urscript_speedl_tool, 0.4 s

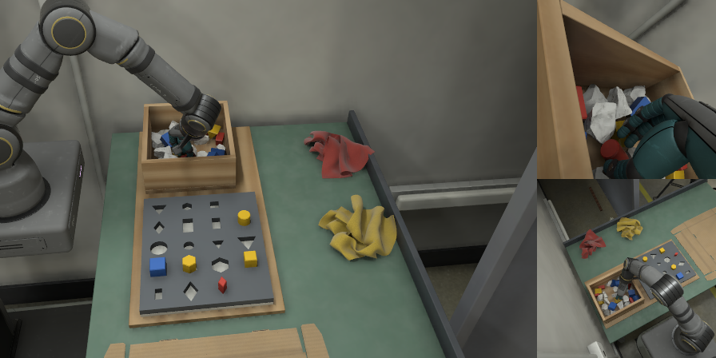R -166 843 1000, 11 99 8, -67 2 75, 26, tips 12 20 104, 18 59 105, 3 58 105. Base. Camera 897, 3 67 74, 100 -5 0

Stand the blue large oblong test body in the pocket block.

speedl(in_tool([-0.015, 0.003, -0.046, 0.00, 0.00, 0.00]), a=5)
rq_move(158)
set_thumb([0.000, 0.000, 0.000])
set_index([0.000, 0.000, 0.000])
set_middle([0.000, 0.000, 0.000])
set_base([0.000, 0.000, 0.000])
